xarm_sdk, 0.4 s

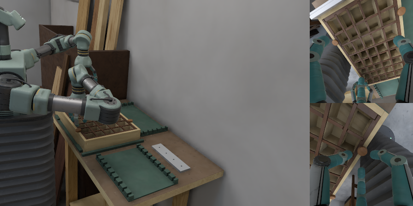R 324 -51 121, 0 0 -100, -99 -17 0, 43, tips 0 -30 146, 25 15 146, -25 15 147. L 395 225 234, 1 0 -100, 96 27 1, 140, tips 0 78 147, 68 -39 147, -67 -38 146. Base. Camera 127 -1247 715, 42 83 -37, 91 -41 11
right.set_servo_cartesian([324.4, -51.2, 121.0, 179.9, -0.1, -80.2])
right.set_gripper_position(258)
right.move_thumb(0.0, -30.1, 146.5)
right.move_index(25.4, 14.9, 146.3)
right.move_middle(-25.3, 14.6, 146.7)
left.set_servo_cartesian([395.0, 224.6, 233.5, 179.7, 0.0, 105.6])
left.set_gripper_position(836)
left.move_thumb(0.0, 78.5, 146.5)
left.move_index(67.5, -38.8, 146.6)
left.move_middle(-67.1, -38.5, 146.4)
base.move(0.0, 0.0, 0.0)

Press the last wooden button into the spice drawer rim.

right.set_servo_cartesian([327.0, -55.3, 135.2, 179.9, 0.0, -80.1])
right.set_gripper_position(471)
right.move_thumb(0.0, -51.4, 146.5)
right.move_index(44.0, 25.2, 146.4)
right.move_middle(-43.9, 25.5, 146.8)
left.set_servo_cartesian([394.9, 224.5, 233.6, 179.7, -0.1, 105.6])
left.set_gripper_position(838)
left.move_thumb(0.0, 78.2, 146.4)
left.move_index(67.2, -38.5, 146.6)
left.move_middle(-67.6, -38.6, 146.7)
